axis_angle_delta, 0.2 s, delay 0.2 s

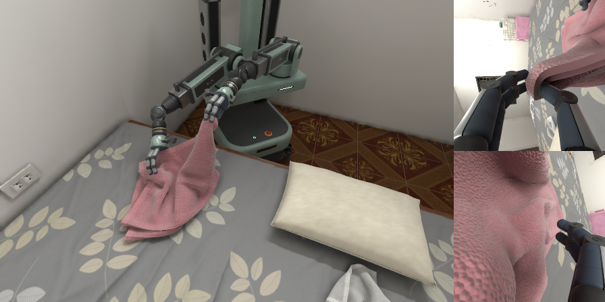R 445 -623 52, 82 -20 -53, 33 -58 74, 85, tips 0 -51 146, 12 51 146, -12 52 146. L 479 -419 281, 66 -73 -17, -11 13 -99, 0, tips 0 7 146, 12 -9 147, -12 -7 147. Camera 1068 -612 775, -63 28 -73, 39 92 1

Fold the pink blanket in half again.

right position: 0.2 0.3 -0.1; rotation: -0.82 0.35 0.44 8.1; gripper: 6.8; thumb: 0.0 0.5 0.0; index: 0.0 -0.7 0.0; middle: 0.0 -0.7 0.0
left position: 2.6 4.9 -5.8; rotation: 0.26 0.25 0.93 7.1; thumb: 0.0 -2.9 -1.8; index: 0.0 2.3 -1.2; middle: 0.0 2.4 -1.3
